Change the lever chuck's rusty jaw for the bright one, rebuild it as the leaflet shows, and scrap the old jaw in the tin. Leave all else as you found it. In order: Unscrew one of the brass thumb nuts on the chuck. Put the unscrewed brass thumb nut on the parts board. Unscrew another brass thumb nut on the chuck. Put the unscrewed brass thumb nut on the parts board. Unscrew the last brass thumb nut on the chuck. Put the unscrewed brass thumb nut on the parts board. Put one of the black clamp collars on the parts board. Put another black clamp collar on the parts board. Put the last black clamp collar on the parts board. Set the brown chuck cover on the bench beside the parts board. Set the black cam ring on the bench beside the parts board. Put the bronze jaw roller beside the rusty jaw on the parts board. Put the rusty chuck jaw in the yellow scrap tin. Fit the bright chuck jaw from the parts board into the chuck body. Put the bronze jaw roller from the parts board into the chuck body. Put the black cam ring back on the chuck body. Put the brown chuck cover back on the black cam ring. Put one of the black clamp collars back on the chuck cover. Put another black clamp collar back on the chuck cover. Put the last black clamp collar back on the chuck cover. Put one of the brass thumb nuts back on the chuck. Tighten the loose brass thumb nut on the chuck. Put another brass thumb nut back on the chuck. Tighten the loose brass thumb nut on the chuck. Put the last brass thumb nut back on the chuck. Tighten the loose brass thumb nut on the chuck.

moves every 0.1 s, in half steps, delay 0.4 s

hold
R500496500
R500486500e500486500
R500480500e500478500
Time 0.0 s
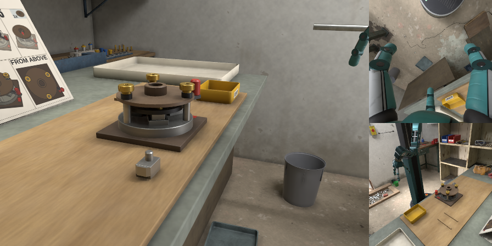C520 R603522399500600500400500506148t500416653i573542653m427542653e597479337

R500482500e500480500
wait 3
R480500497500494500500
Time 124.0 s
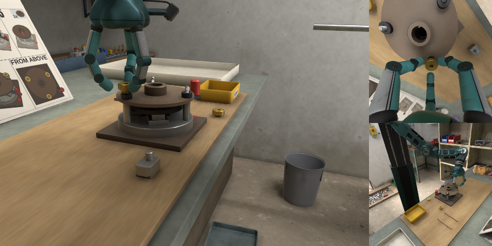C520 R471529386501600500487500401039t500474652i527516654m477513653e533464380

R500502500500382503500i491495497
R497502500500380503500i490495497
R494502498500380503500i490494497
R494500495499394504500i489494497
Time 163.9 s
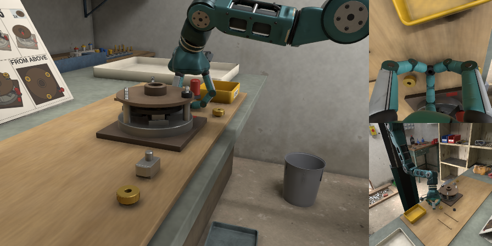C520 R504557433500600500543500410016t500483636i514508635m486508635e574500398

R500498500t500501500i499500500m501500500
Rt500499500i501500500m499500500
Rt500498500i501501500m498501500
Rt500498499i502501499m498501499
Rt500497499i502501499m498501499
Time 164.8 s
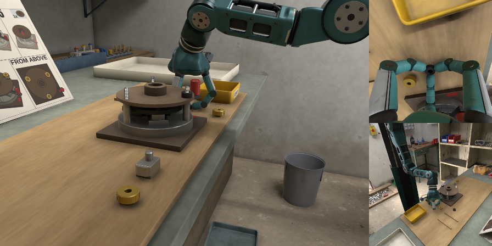C520 R504557433500600500543500410021t500480635i516509635m484509635e574500398

hold
hold
R501496498
R501488498
R500480500
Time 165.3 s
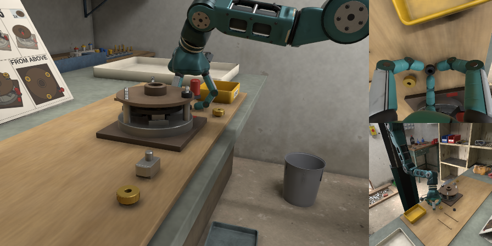C520 R503557433500600500543500410030t500476636i520512636m480511636e574500398

R499474502
R500466500
R501456498
R500440497
R499424494
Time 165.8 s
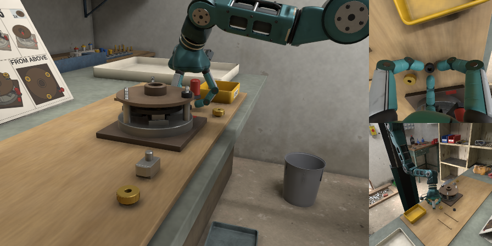C520 R504554433500600500543500410030t500476636i520512636m480511636e574500398

R498414486
R500414477
R499426464
R498450453
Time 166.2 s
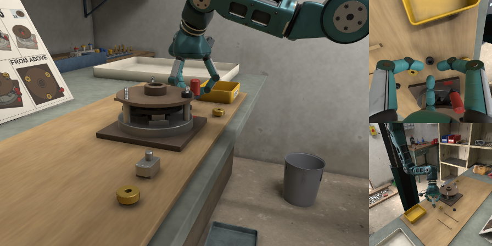C520 R504543433500600500543500410030t500476636i520512636m480511636e573499398

R496474439
R495490421
R494498408
R494502402
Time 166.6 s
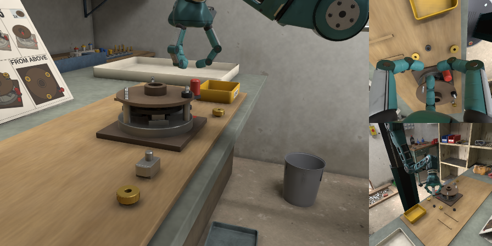C520 R504527427499600500543501410030t500476636i520512636m480511636e569498397

R496506406
R496508416
R498512430498500499500
R498516446
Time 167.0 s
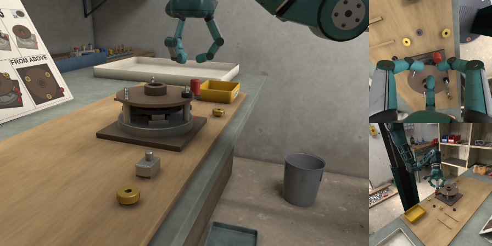C520 R502525411500600500543501410030t500476636i520512636m480511636e568498392

R502520464
R502518481
R502514494
R498508499
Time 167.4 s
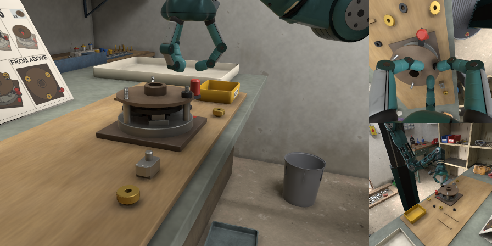C520 R502527394500600501543500410030t500476636i520512636m480512636e568498387

hold
hold
R500500500
hold
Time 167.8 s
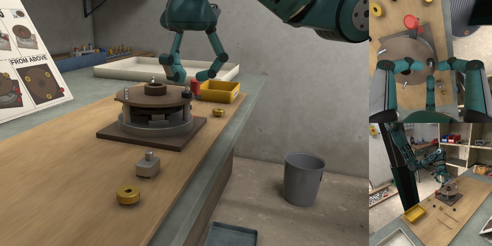C520 R502530391500600500543500410030t500476636i520512636m480512636e569499386

hold
R502510501
R502520501
R502528501
R500528500
R500526500
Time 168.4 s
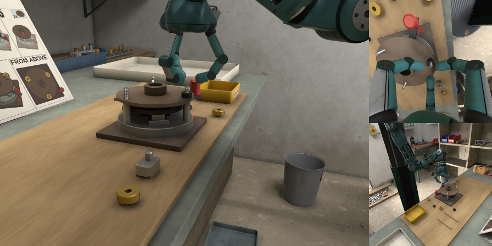C520 R502531391500600500543500410030t500476636i520512636m480512636e569499387

R500518500
R500510500
hold
hold
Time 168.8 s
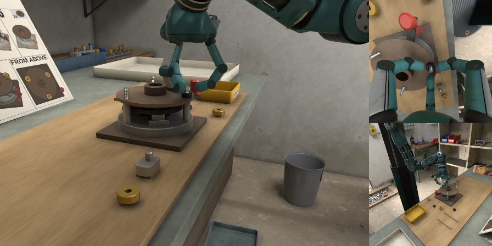C520 R502536391500600500543500410030t500476636i520512636m480512636e571499387

Rt500504500i498499500m502499500
Rt500506500i496498500m504498500
hold
Rt500504500i496498500m504498500
Rt500503500i496498500m504498500
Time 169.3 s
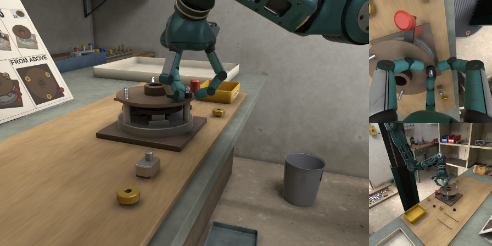C520 R502538391500600500543500410030t500476636i520512636m480511636e571499387

Rt500503500i496498500m504498500
Rt500499499i499499499m501499499
Rt500501498i496498497m504498497
Rt500504496i493496494m507496494
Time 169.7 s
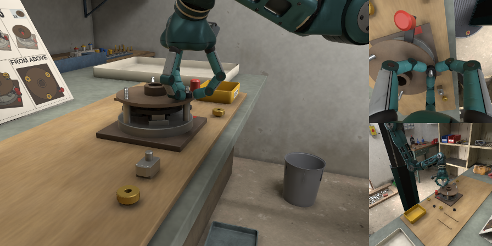C520 R502538391500600500543500410018t500483636i515509637m485509636e571499387

Rt500506497i492495495m508496495
R502494501
R502490501t500504498i493496496
R500486500
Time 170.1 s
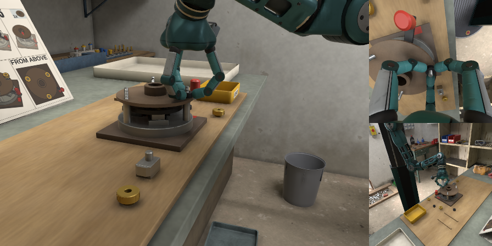C520 R502538391500600500543500410016t500483635i515508636m486508635e571499387

R500484500
R499482502
R499482502
R500482500
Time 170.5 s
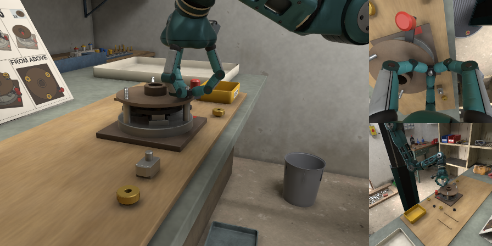C520 R502536391500600500543500410016t500484635i514508636m486508635e571499387

R500482500
R500486500
R500490503
R499486514500504500500
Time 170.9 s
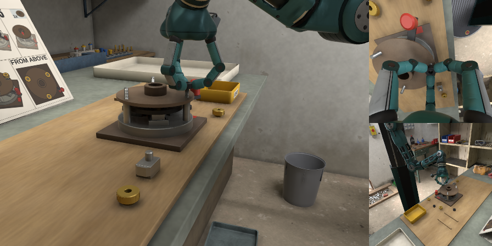C520 R502532391500600500543500410016t500484635i514508636m486508635e570499387

R497482530500508500500
R495484554500514500500
R494488574500520500500
R494494591500524500500
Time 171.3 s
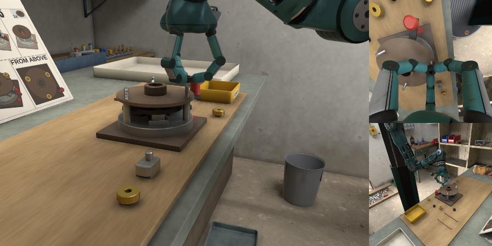C520 R502530392500600500542500409016t500484635i514508636m486508635e569499387

R493498602500528500500
R489498607501528498500
R489498607503528500500
R490506606503528500500
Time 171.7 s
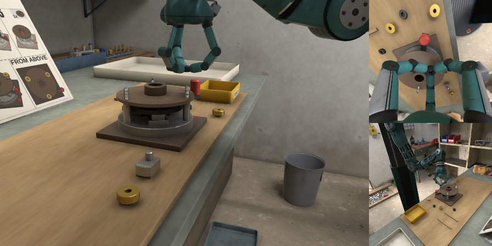C520 R501528408500600499528499404016t500484635i514508636m486508635e566498391

R493518602502528501500
R493534595502526501500
R497550583502524501500
R499566564500518500500
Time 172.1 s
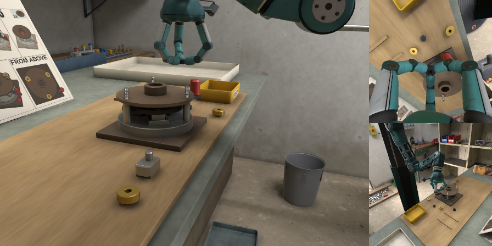C520 R499528427501600500511500401016t500484635i514508636m486508635e560495398

R499574547502512501500
R498574529502508501500i493495495m506495495
R498568516
R498556506502502501500
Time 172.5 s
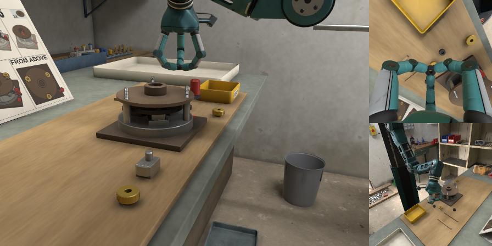C520 R498537445501600499494499400016t500484635i514508636m486508635e557493405

R497546500
R498534499i494495495m506495496
R498524499i494495495m506495496
R500512500i494495495m506495496
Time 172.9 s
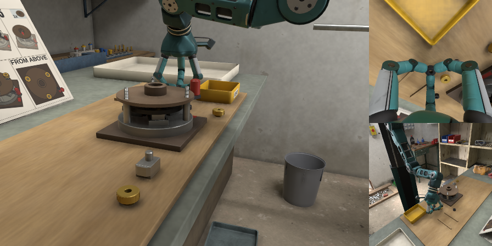C520 R498553449500600500490500401016t500484635i514508636m486508635e557492407

Ri494495495m506495495
Ri494495495m506495495
Ri494495496m506495496
Rt500503499i495496497m505496497
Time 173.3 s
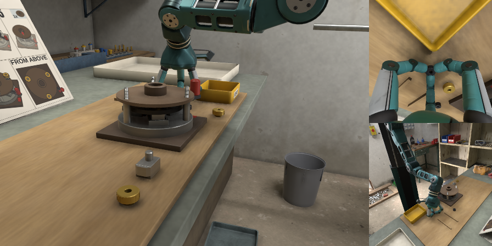C520 R497557449500600500490500400016t500484635i514508635m486508635e556492407

Rt500501499i498499499m502499499
Rt500499500i501500500m499500500
Rt500499500m499501500
Rt500498500i501501500m498501500
Rt500497499i502501499m498501499
Rt500494500i505503500m495503500
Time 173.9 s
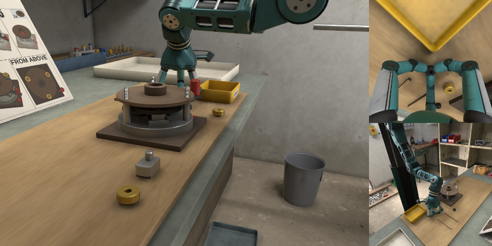C520 R497557449500600500490500400017t500483636i515508636m486508636e556492407

Rt500489501i510506500m490506500
Rt500488503i511507503m489507503
Rt500491502
hold
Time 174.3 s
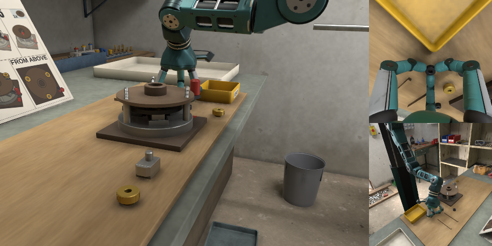C520 R497557449500600500490500400022t500480635i517510635m484510635e556492407

Rt500497501i503502501m497501501
hold
Rm498501501
R500500500i502501501m498501501
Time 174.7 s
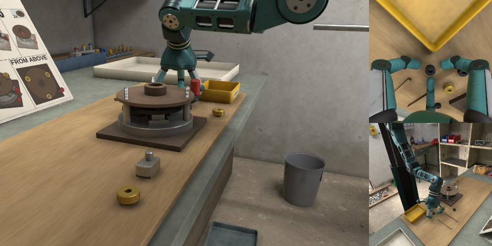C520 R497557449500600500490500400047t500467638i527516638m473516638e556492407

R500494500i502501501
R502488501
R500478500t500501500
R500470500i499500500m500500499
R500460500
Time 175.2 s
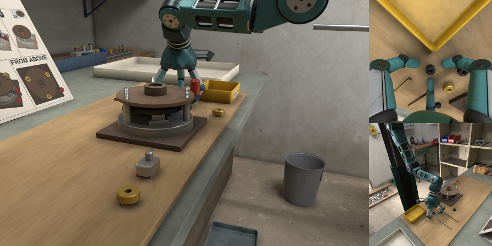C520 R497556449500600500490500400051t500466638i530517638m471517639e556492407

R501450498m501500500
R498434489500496500500
R495420476500490500500
R491418458498484499500
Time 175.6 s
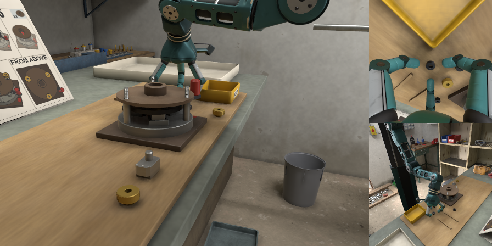C520 R497550449500600500490500400051t500467638i530517639m470517638e557492407

R487426440498478499500
R484442422498470499500
R483460410501464498500
R482478404500462500500
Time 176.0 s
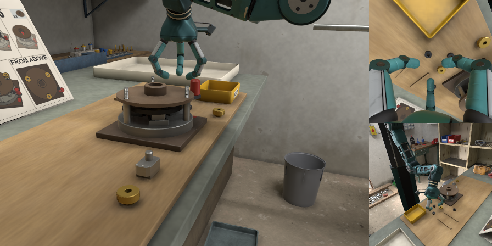C520 R497535445500600500496500400050t500467638i529517639m471517638e556493405

R482490401498462499500
R479498402498462499500
R478502406498462499500
R481506416499466502500
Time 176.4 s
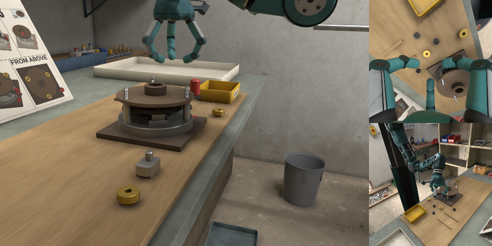C520 R493526427500600501520501402050t500467638i529517639m471517638e557494398

R484508425499470502500
R488510436498476499500
R489510449498482499500
R493510467499488502500
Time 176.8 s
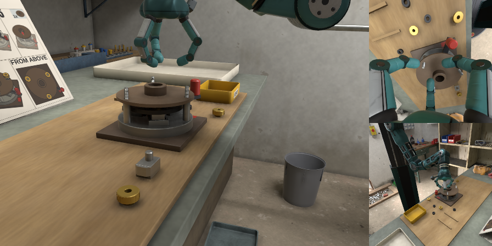C520 R489526408500600500545500410050t500467638i529517639m471517638e558494392

R496512482499492502500
R499508492
hold
hold
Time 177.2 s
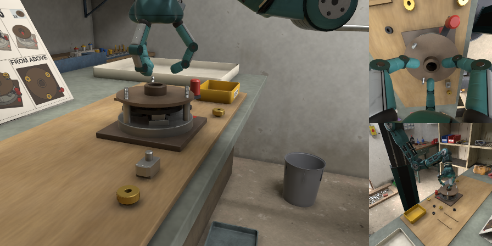C520 R487528397501600500557500418050t500467638i529517639m471517638e558494388

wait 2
R500510500
R500522500
R500530500
R499530502
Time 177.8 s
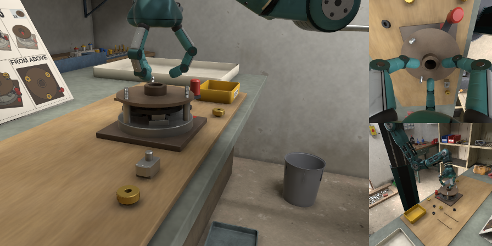C520 R487529396500600500558500419050t500467638i529517639m471517638e558495388

R499526502
R500520500
R498510499
hold
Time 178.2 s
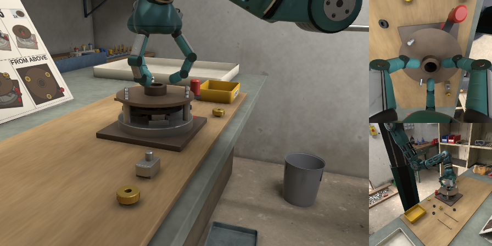C520 R487534396500600500558500418050t500467638i529517639m471517638e560495388

R500500500
hold
hold
hold
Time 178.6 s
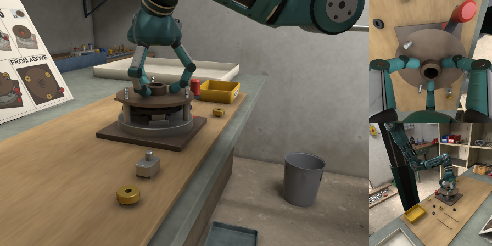C520 R486537396500600500558500418050t500467638i529517639m471517638e560495388

Rt500504498i496498498m504498498
hold
Ri496498498
Ri497498499m504498499
Rm505497500
Rt500498501i499500500m501500500
Rt500501499i493496496m506496496
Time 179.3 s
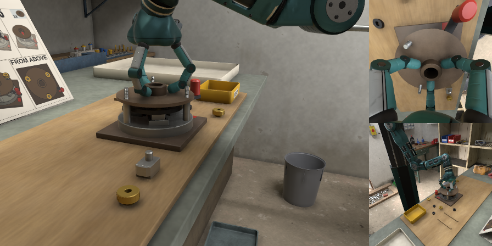C520 R487537396500600500558500418043t500471636i526515637m474515637e560495388

Rt500507497i487492492m512493492
Rt500511494i482490488m517490488
hold
R499498502500498500500t500509496i484491490m516491490
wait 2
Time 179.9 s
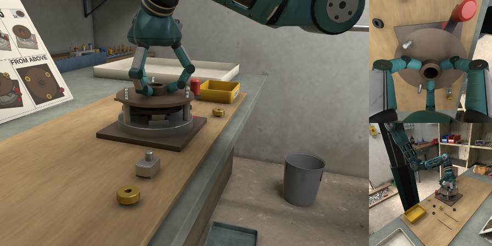C520 R487537396500600500558500418038t500472636i524514636m477513636e560496388

R500492500
R500488500
R500482500
R500474500
R502470501
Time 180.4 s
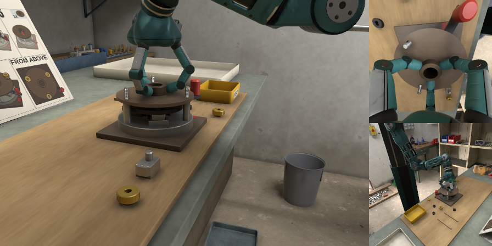C520 R487537396500600500558500419038t500473636i524514636m477513636e560496388

R502470501
R502468501
R500468503
R502472501
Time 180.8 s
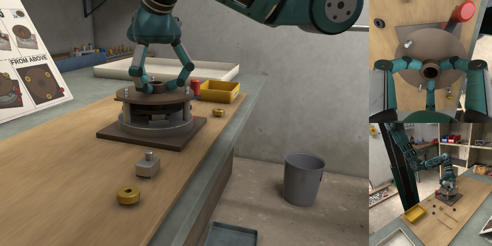C520 R487535396500600500558500419038t500472636i524514636m477513636e560495388

R500476497
R492474487500498500500
R482472474500494500500
R468476453500490500500
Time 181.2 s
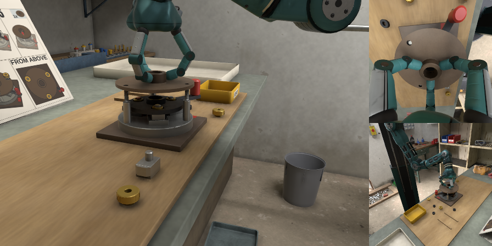C520 R487530396500600500558500419038t500472636i524514636m477513636e558495388

R455484436500486500500
R444488425500482500500
R438492420500480500500
R439498419499478502500
